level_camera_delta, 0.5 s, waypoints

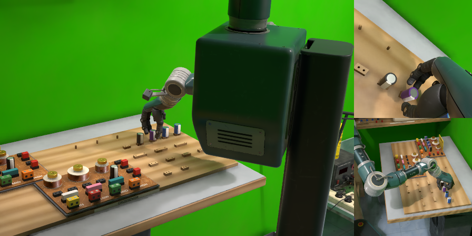R -49 662 1577, 0 100 0, -61 0 79, 32, tips 15 23 124, 24 70 125, 6 70 125, -10 41 66, -21 39 60. Base. Camera 705, 2 36 93, 100 -4 0

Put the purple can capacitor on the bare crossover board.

R500499500500500500490t500506500i500495501m500494500l500500500 B500500500
